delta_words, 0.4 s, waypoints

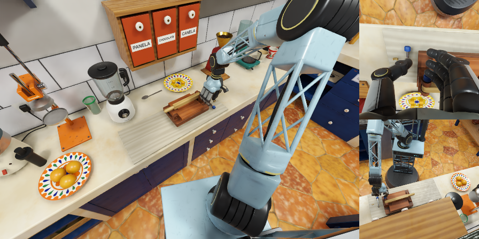R 206 675 710, 0 100 0, -83 0 -56, 33, tips 0 -29 176, 30 26 178, 0 27 178, -30 27 178. Camera 795, 0 78 62, 100 0 0

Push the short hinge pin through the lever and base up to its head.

R right 20 up 4 away 1 cw 1 open 1t500501500i500500500m500500500r500500500
